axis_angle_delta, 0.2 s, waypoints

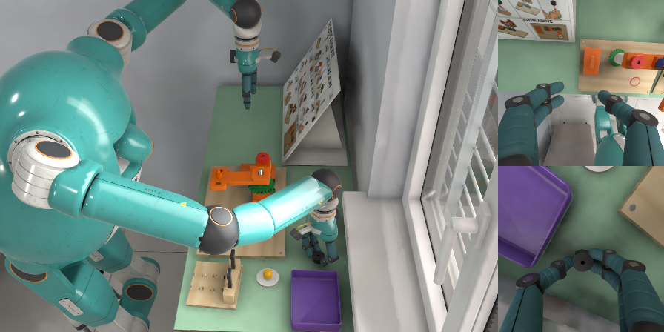R 583 -65 20, 0 0 -100, -59 80 0, 21, tips 0 -19 144, 12 20 146, -12 19 146. L 397 269 261, 0 0 -100, 0 -100 0, 50, tips 0 34 145, 12 -33 146, -12 -33 146. Base. Camera 494 -1020 1114, -6 76 -65, 100 6 -3

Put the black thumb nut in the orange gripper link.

right position: 0.0 0.0 0.4; rotation: -0.02 0.07 -1.00 0.8; gripper: 0.7; thumb: 0.0 2.5 -1.2; index: 0.0 -2.1 -0.8; middle: 0.0 -2.1 -0.8
left position: 0.0 -0.1 0.0; gripper: 5.0; thumb: 0.0 0.1 0.0; middle: 0.0 0.0 0.0
base: 0.0 0.0 0.0
